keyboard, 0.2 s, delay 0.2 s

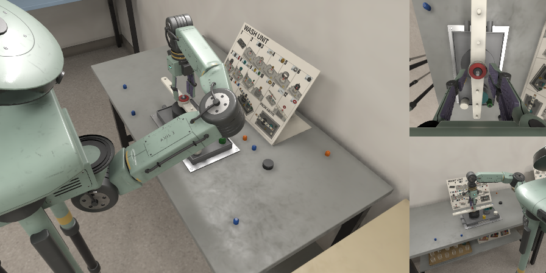R -79 678 933, 0 100 0, 86 0 51, 46. Base. Camera 824, 0 69 72, 100 0 0

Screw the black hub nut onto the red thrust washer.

> d29 r2 s30 q6 z6
